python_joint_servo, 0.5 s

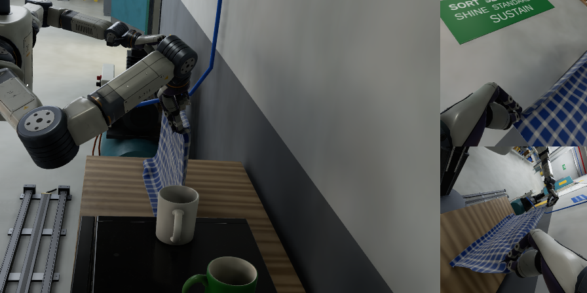R joints 69 62 -44 99 109 -90 -72, 517 -289 389, 35 0 -94, -23 97 -9, 0, tips 14 36 126, 24 47 125, 7 52 126, -10 43 56, -22 42 51. L joints 55 90 -60 121 70 -2 16, 550 301 400, 64 -35 -69, -58 36 -73, 0, tips 16 -40 125, 25 -50 126, 4 -46 125, -10 -43 56, -22 -42 51. Torso joints 834. Base. Camera 337 -1546 860, 21 90 -38, 98 -18 12
right.servo_j([1.208, 1.080, -0.775, 1.728, 1.898, -1.572, -1.264])
right.gripper.move(0.000)
right.move_thumb(0.014, 0.036, 0.126)
right.move_index(0.024, 0.047, 0.125)
right.move_middle(0.007, 0.052, 0.126)
right.move_ring(-0.010, 0.043, 0.056)
right.move_little(-0.022, 0.042, 0.051)
left.servo_j([0.957, 1.574, -1.047, 2.105, 1.223, -0.033, 0.284])
left.gripper.move(0.000)
left.move_thumb(0.016, -0.040, 0.125)
left.move_index(0.025, -0.050, 0.126)
left.move_middle(0.004, -0.046, 0.125)
left.move_ring(-0.010, -0.043, 0.056)
left.move_little(-0.022, -0.042, 0.051)
torso.move(0.834)
base.move(0.000, 0.000, 0.000)

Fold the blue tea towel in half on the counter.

right.servo_j([1.196, 1.058, -0.791, 1.691, 1.871, -1.551, -1.301])
right.move_thumb(0.017, 0.059, 0.117)
right.move_index(0.021, 0.039, 0.121)
right.move_middle(0.005, 0.042, 0.121)
right.move_ring(-0.010, 0.044, 0.056)
right.move_little(-0.021, 0.041, 0.052)
left.servo_j([0.748, 1.524, -0.874, 2.057, 1.292, 0.014, 0.174])
left.move_thumb(0.017, -0.059, 0.118)
left.move_index(0.021, -0.039, 0.121)
left.move_middle(0.005, -0.040, 0.121)
left.move_ring(-0.011, -0.043, 0.056)
torso.move(0.833)
